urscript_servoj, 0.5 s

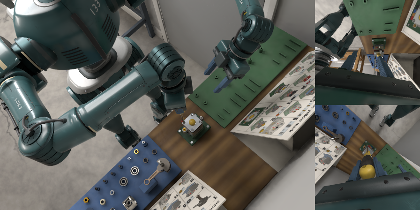R joints 101 5 -88 85 -79 95 29, 424 53 236, 0 0 -100, -78 63 0, 33. L joints 65 58 -62 100 -68 88 108, 416 197 160, -22 -54 -81, 93 -38 0, 60. Torso joints 480. Base. Camera 692 -94 888, -42 14 -89, 66 72 -20
servoj([1.7701, 0.0930, -1.5287, 1.4819, -1.3769, 1.6507, 0.5055]) # right
rq_move(179) # right
servoj([1.1375, 1.0040, -1.0824, 1.7522, -1.1787, 1.5291, 1.8917]) # left
rq_move(116) # left
set_torso([0.480])
set_base([0.000, 0.000, 0.0000])

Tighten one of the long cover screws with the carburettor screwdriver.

servoj([1.8158, 0.1047, -1.5881, 1.4888, -1.3244, 1.5985, 1.5977]) # right
rq_move(255) # right
servoj([1.1376, 1.0036, -1.0825, 1.7510, -1.1786, 1.5295, 1.8910]) # left
set_base([0.000, 0.000, 0.0001])
